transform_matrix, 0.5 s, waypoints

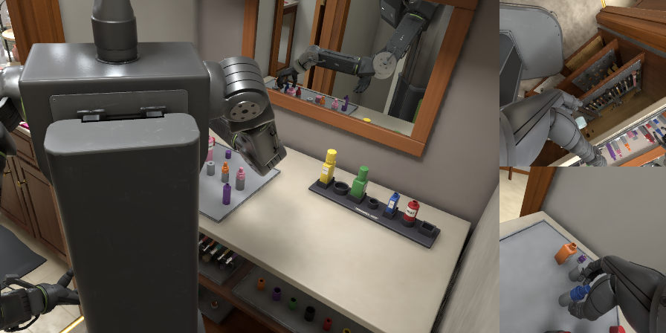R 572 -178 885, 0 0 -100, 85 52 0, 35, tips 13 16 104, 20 63 105, 5 64 105, -8 34 56, -18 33 50. L 147 115 815, 64 -73 22, -5 25 97, 81, tips 13 10 103, 18 -89 104, 3 -90 105, -11 -90 102, -24 -88 86. Base. Camera -620 -2 1621, 78 -28 -56, -28 -96 8
right matrix: -0.524 0.852 0.002 0.572 0.852 0.524 -0.003 -0.178 -0.003 0.000 -1.000 0.885; gripper: 0.035; thumb: 0.013 0.016 0.104; index: 0.020 0.063 0.105; middle: 0.005 0.064 0.105; ring: -0.008 0.034 0.056; little: -0.018 0.033 0.050
left matrix: 0.764 -0.052 0.644 0.147 0.634 0.249 -0.732 0.115 -0.122 0.967 0.223 0.815; gripper: 0.081; thumb: 0.013 0.010 0.103; index: 0.018 -0.089 0.104; middle: 0.003 -0.090 0.105; ring: -0.011 -0.090 0.102; little: -0.024 -0.088 0.086
base: 0.000 0.000 0.000

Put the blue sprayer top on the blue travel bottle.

right matrix: -0.524 0.852 0.002 0.572 0.852 0.524 -0.003 -0.178 -0.003 0.001 -1.000 0.885; gripper: 0.024; thumb: 0.013 0.020 0.104; index: 0.020 0.056 0.105; middle: 0.005 0.058 0.105; ring: -0.009 0.034 0.055
left matrix: 0.764 -0.053 0.643 0.147 0.634 0.248 -0.732 0.115 -0.120 0.967 0.223 0.815
